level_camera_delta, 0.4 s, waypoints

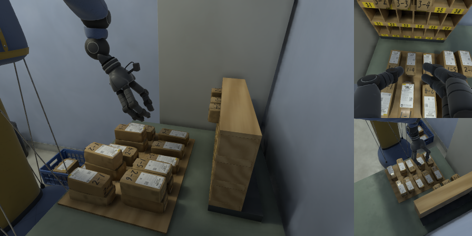R -106 305 632, 59 80 -13, -22 0 -98, 45, tips 0 -34 177, 15 33 178, -15 33 178. Base. Camera 503, 1 47 88, 100 -2 0

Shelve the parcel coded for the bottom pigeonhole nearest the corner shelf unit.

R427533523499501496512t500493500i500507500m500507500 B500500500
